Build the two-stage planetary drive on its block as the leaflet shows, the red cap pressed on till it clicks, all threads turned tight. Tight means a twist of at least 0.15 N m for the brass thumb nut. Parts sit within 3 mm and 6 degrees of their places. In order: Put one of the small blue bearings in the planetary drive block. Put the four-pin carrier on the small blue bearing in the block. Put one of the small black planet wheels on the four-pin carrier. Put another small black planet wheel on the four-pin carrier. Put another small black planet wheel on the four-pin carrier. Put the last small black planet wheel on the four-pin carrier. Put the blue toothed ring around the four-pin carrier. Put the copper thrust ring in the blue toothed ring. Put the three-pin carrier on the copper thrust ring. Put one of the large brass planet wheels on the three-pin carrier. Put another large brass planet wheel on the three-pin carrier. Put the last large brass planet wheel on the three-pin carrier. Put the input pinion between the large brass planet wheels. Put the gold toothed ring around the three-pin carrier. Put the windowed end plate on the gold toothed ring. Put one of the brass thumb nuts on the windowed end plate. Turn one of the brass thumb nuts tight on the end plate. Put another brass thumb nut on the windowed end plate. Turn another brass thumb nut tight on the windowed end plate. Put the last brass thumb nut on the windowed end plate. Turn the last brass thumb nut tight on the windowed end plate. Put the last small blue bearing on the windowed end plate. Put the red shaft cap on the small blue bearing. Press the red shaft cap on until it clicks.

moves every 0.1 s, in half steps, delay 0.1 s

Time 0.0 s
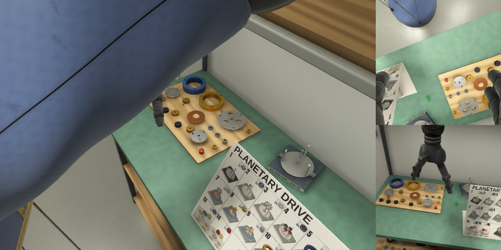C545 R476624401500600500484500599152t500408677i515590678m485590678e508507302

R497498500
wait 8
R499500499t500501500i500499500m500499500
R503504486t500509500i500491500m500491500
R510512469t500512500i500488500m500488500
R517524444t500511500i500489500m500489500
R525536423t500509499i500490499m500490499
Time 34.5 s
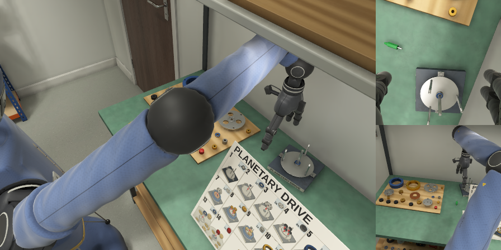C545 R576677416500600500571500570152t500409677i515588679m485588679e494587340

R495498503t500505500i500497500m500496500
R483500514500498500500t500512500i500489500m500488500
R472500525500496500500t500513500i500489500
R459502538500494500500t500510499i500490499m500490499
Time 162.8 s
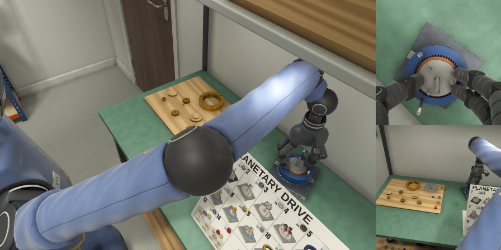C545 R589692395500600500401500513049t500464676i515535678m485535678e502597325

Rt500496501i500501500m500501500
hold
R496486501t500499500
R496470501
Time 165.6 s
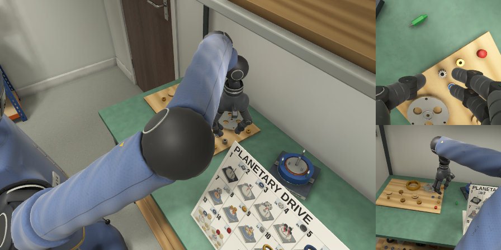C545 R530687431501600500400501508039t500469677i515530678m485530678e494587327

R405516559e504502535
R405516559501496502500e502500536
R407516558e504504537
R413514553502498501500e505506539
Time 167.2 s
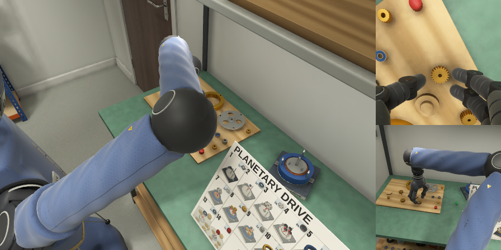C545 R500701450500600500400500503039t500469677i515530678m485530678e497591342

R496522499e507510504
R498508501
hold
hold
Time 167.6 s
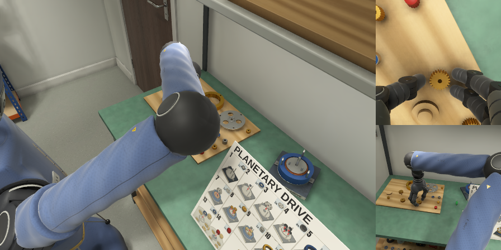C545 R500703450500600500400500503039t500468676i515530678m485530678e498591342

R498500501t500504500i500496500m500496500
R498498501t500505500m500495500
Ri500495500
Rt500505500i500495500m500495500
R498498499t500505500i500496500m500495500
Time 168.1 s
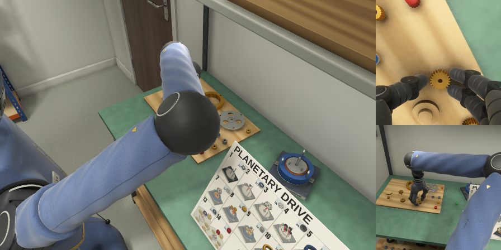C545 R500703450500600500400500504031t500472677i515526678m485525678e497591342

Rt500505500i500495500m500495500
Rt500505500i500495500m500495500
Rt500505500i500495500m500495500
Rt500501500i500501500m500495500
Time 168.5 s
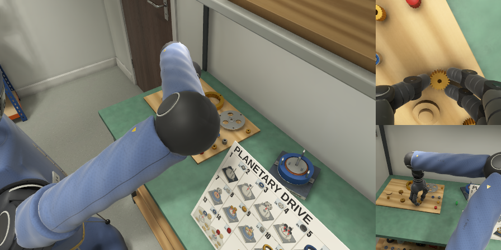C545 R500703450500600500400500503022t500476677i515522678m485521678e497591342

Rt500504498i500498499m500498499
Rt500509497i500494498m500495498
Rt500513495i500490497m500492497
Rt500510497i500492498m500494498
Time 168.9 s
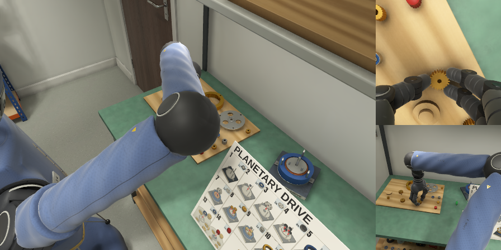C545 R500703450500600500400500503020t500477677i515521678m485520678e497591342

Rt500510496m500493497
hold
R498494501t500511496i500492497m500492497
R498490501
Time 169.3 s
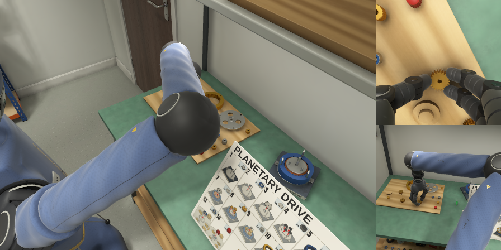C545 R500703450500600500400500503020t500478676i515521678m485520678e497591342

R498482501
R501474498i500491497
R519466487500496500500t500511496
R540460472500492500500t500512496m500491497
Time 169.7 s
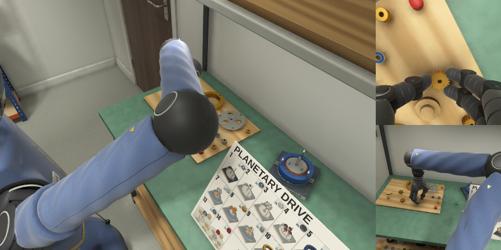C545 R501699449500600500400500502020t500478676i515521678m485520678e496590340

R566464455498490499500i500490497m500490497
R581470445498488499500e494492456
R589474441500488500500e494494456
R589474441501486498500e496496459
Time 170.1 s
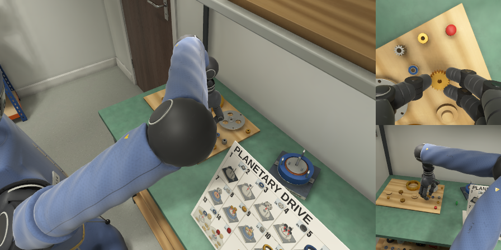C545 R518693438499600500400499494020t500478676i515521678m485519678e495588331

R588474439499486498500e496498465
R587474441499486498500e496498472
R589474441499486498500e496498478
R589474441499488498500e497498482
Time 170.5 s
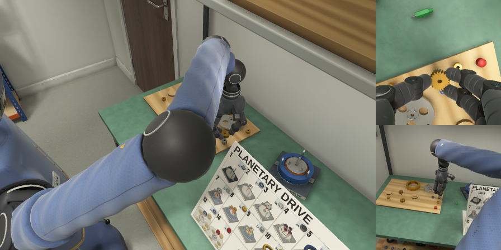C545 R537688425499600501401499484020t500478676i515521678m485519678e494587324

R589474441499488498500e497498489
R589474441499486498500e497498495
R589474441499486498500e498498501
R589474441499486498500
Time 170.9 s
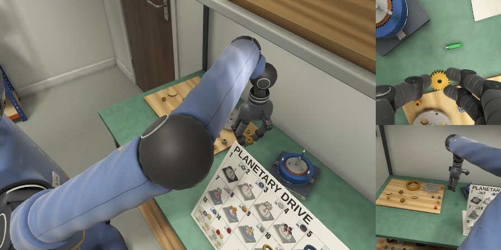C545 R556683413499600501403499474020t500478676i515521678m485519678e493586321

R589472441499486498500
R589472439499486498500
R587474441499486498500
R587474441499488498500
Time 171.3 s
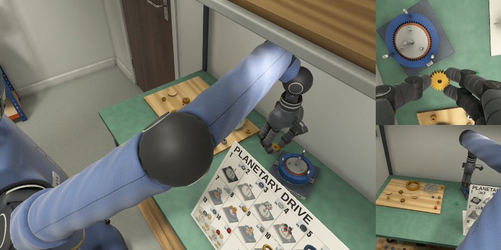C545 R575678400499600501407499464020t500478676i515521678m485519678e493586324

R581476445497488497500
R573482453497488497500
R549500469499492498500
R524514482
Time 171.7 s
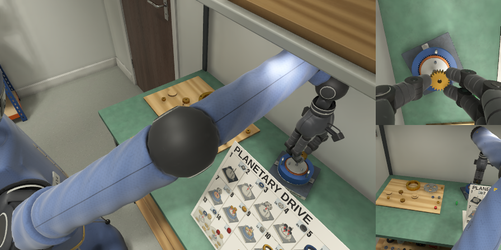C545 R591676390499600501410500457019t500478676i515521678m485519678e496590329

R506512494
hold
R497496503
hold
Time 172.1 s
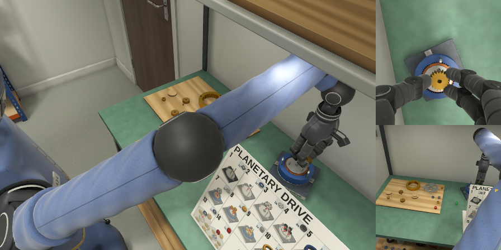C545 R592678389500600500410500457019t500478676i515521678m485519678e497591328

R498498501e511514503
R498502501500504500500
R497508503500510500500
R497520503
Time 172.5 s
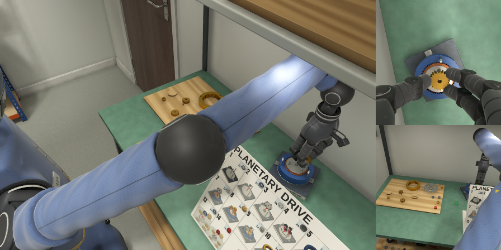C545 R592679389500600500408500460019t500478676i515521678m485519678e499593327

R498530501
R498532499
R496524501500502500500
R496510501
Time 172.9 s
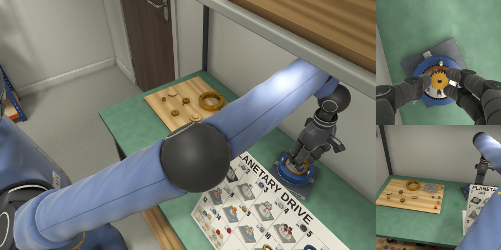C545 R592686389500600500408500462019t500478676i515521678m485519678e501596325

hold
hold
R496508501
R496520499500498500500
R498522499
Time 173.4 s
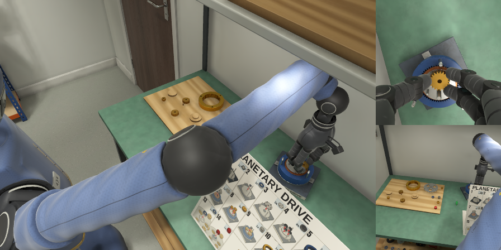C545 R592688389500600500408500462019t500478676i515521678m485519678e502597324

R498516499
hold
hold
R498498501
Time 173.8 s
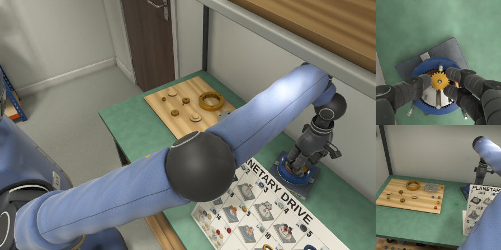C545 R592691389500600500408500461019t500478676i515520678m485519678e502598323

hold
Rt500509497i500492498m500493498
Rt500503499i500497499m500498499
Rt500499500i500501500m500501500
Rt500498500i500502500m500502500
Rt500498500i500502500m500502500
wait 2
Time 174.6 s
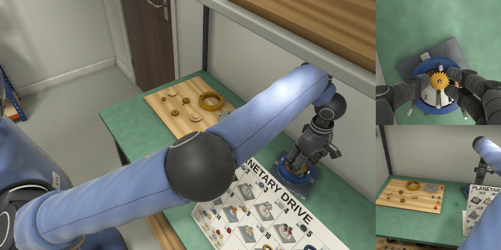C545 R592691389500600500408500461025t500475677i515523678m485521677e502598323

R498486501
R498472501m500502501
R496454501t500501500m500501500
R496446501t500501500m500502500
R496450501t500499500i500501500
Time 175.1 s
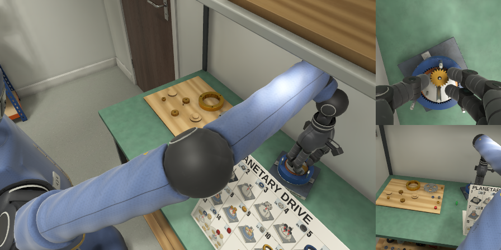C545 R592685389500600500408500461025t500475677i515523678m485522678e500595325

R498464499t500499500
R498480499
hold
hold
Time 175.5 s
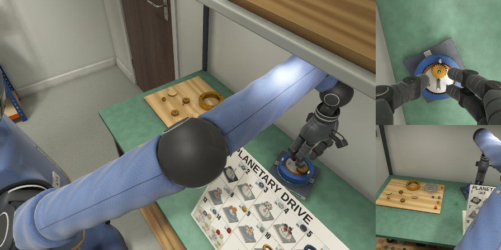C545 R592679389500600500408500461027t500474677i515524678m485524678e499593327

hold
R495484503t500494500i500507500m500507500
R489474507
R470480524500502500500e492490506
R445496542500504500500i500502500e492490493
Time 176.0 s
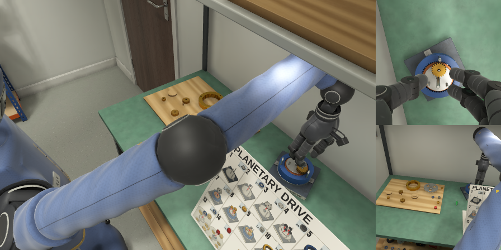C545 R591676390500600500408500462037t500470677i515529678m485529678e498591328

R427504555500506500500t500499500e491492487
R418508563500508500500e483482493
R413512567500508500500e484482499
R410510569500506500500e492492500
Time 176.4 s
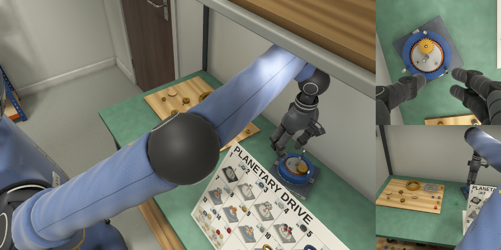C545 R576678402500600500406500466040t500468677i515530678m485530678e493587326

R413512567502506501500e501502498
R415512568501508502500
R413512567501508502500
R412510569502506501500
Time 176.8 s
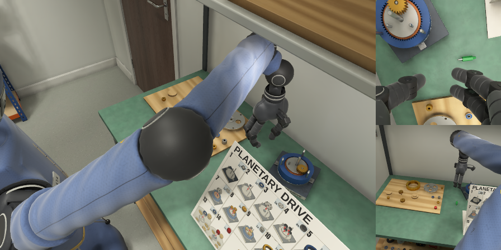C545 R558681416501600499404500471040t500468677i515530678m485530678e493586326

R411510567502506501500e505504516
R413510568501508502500e505502525
R412512569501508502500e506504529
R413512567501506502500e507506531
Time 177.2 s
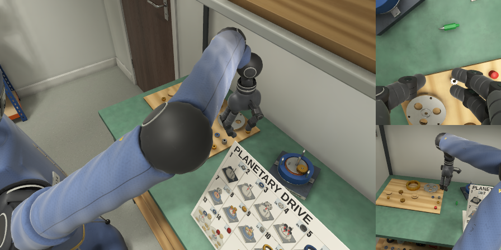C545 R540684430501600499403500476040t500468677i515530678m485531678e493586331

R413512567502506501500e506506535
R413510567502506501500e505506539
R413512567501508502500e506508544
R413512567501508502500e504508547
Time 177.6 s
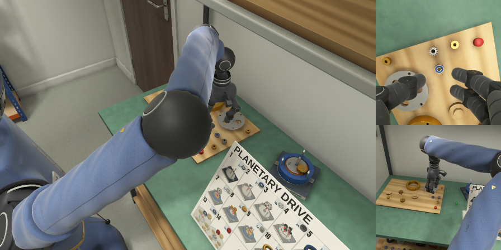C545 R522687444501600500402501480040t500468677i515530678m485531678e493586339

R413512567502506501500
R413510567500506500500
R413510567499506502500
R413512567501506502500e497506560
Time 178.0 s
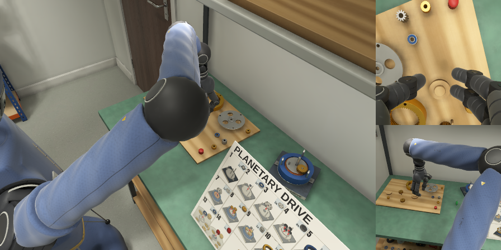C545 R504689458501600499401501486040t500468677i515530678m485531678e492586351

R413512566502508501500
R418510563502506501500
R435508549501504502500
R459504531501504502500
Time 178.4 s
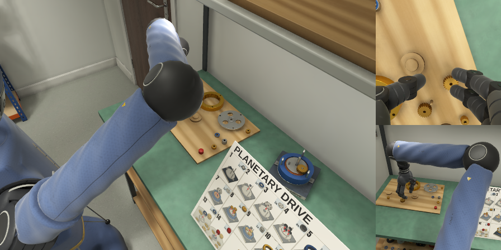C545 R487692472501600500400500490040t500468677i515530678m485531678e490587363

R479500514
hold
hold
hold
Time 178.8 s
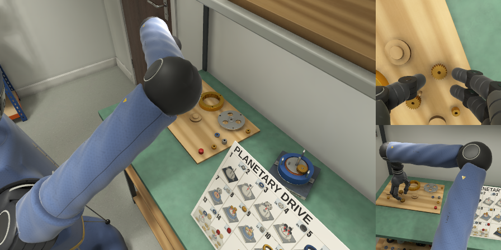C545 R483693474500600500400500492040t500468677i515530678m485531678e490588365

hold
R499514502
R499528502e508514509
R499542502
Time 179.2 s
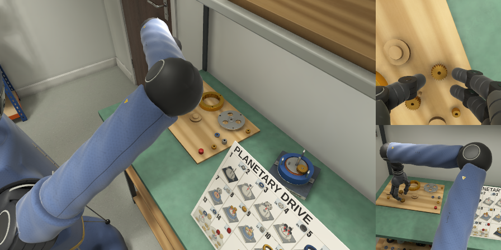C545 R483696474499600500400499492040t500468677i515530678m485531678e491589366

R498542501501502498500
R496534499
R498522499
R498508501
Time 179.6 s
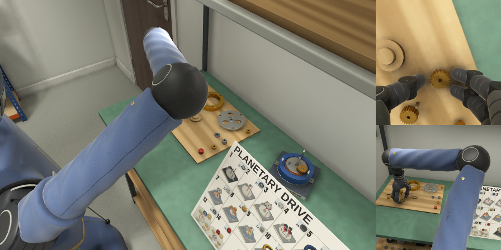C545 R483703474500600500400500493040t500468677i515530678m485530678e494593367

R498502501
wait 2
R498500501t500505500i500495500m500496500
R498498501
Rm500496500
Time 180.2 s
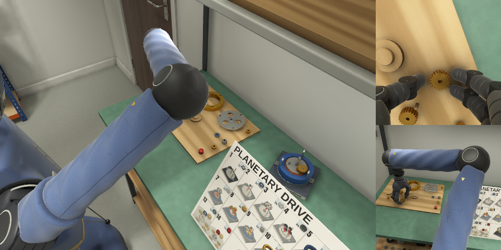C545 R483703475500600500400500493035t500471677i515528678m485528678e494593367

Rt500505500i500495500m500496500
R498498499t500505500i500496500m500496500
Rt500505500i500496500m500496500
Rt500505500i500495500m500496500
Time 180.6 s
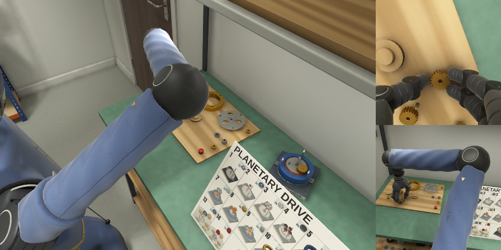C545 R483703474500600500400500493026t500475677i515523678m485524678e494593367

R498498501t500505500m500496500
Rt500502500i500501500m500496500
Rt500503499i500498500m500499500
Rt500508497i500494498m500495498
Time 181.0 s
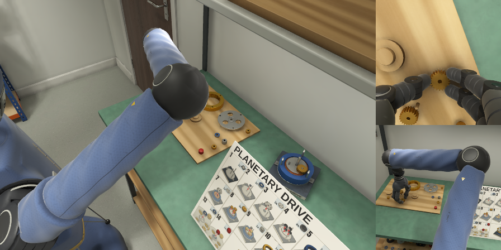C545 R483703474500600500400500493023t500477677i515522678m485522678e494593367

Rt500513495i500489497m500492497
Rt500510496i500492497m500493497
Rt500510497m500493498
Rt500510497
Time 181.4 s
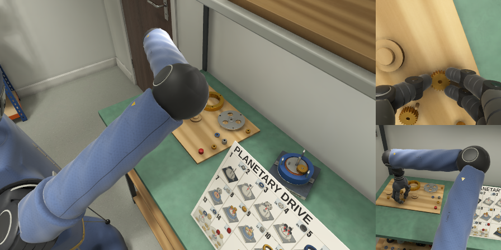C545 R483703475500600500400500493020t500478676i515520678m485521678e494593367

R498494501i500492498
R498490501m500492497
R498482499t500511496
R501476498i500491497
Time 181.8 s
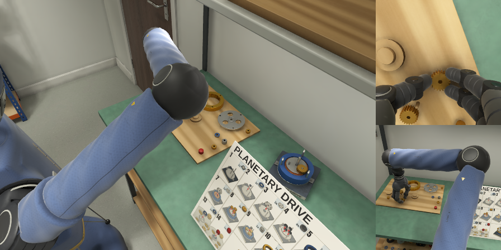C545 R483702475500600500400500493020t500478677i515520678m485521678e493592366

R516468488500504500500
R535466475500508500500t500512495m500491497
R559470457500512500500t500513495i500490496m500490497e505492456
R577478446498516499500e495480448
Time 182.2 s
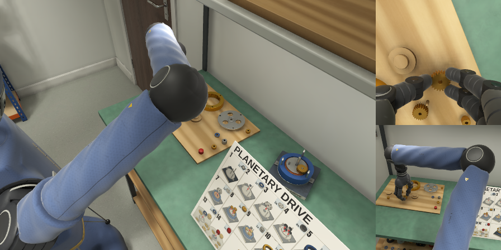C545 R491696469500600501400500498019t500479676i515520678m485521678e493590360

R585480440498518499500e489472447
R585482440500518500500e497484447
R585482440500518500500e507498448
R586484438498518499500e510506453
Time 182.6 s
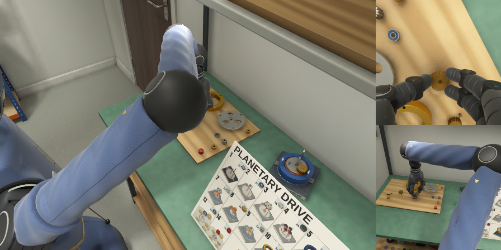C545 R509693457499600500401499511019t500479676i515520678m485521678e493586348

R585480440499518498500e509506457
R585480442499518498500e508506461
R585480440499518498500e507506464
R587482441499518498500e507506469
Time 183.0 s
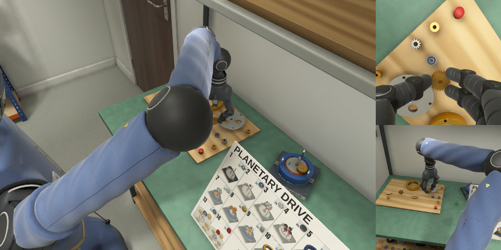C545 R528689444499600500403499524019t500479676i515520678m485521678e494587339

R587482441499518498500e508506473
R585482440498518499500e507508477
R583482440498518499500e506508481
R585482440499518498500e507508485
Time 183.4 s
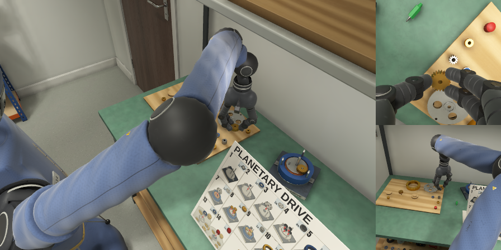C545 R546686431499600500407499536019t500479676i515520678m485521678e495588333

R585480442499518498500e507508490
R585480440499518498500e507510496
R585480440499518498500e508512500
R585480440499518498500e511514505
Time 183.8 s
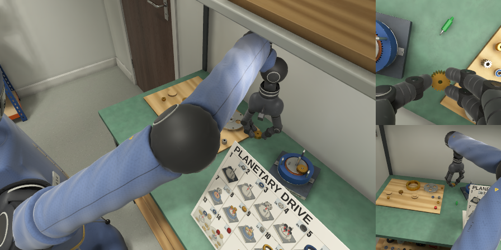C545 R565683418499600500412499548019t500479676i515520678m485521678e496590331

R585480440499518498500e513514512
R585482440498518499500e511516518
R583482441498518499500e515518527
R578484444499516498500e513518531
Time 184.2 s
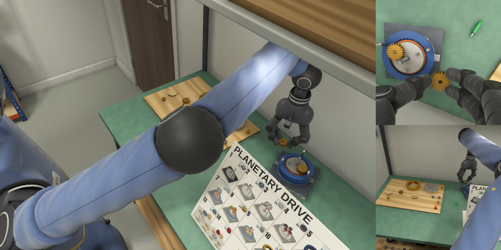C545 R583680406499600500420499560019t500479676i515520678m485521678e499592333

R561484458499512498500e507510533
R538488472499508498500e503506530
R516490488499504498500
hold
